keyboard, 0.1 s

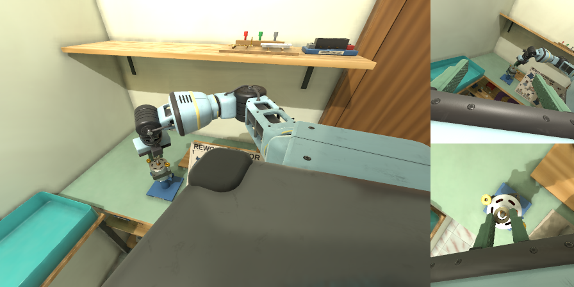R -235 424 448, -20 94 29, 83 0 56, 25. L -372 161 -279, -17 7 98, 96 -21 18, 110. Base. Head -61 39. Camera 632, 0 63 78, 100 0 0

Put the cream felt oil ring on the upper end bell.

R> f2 x10
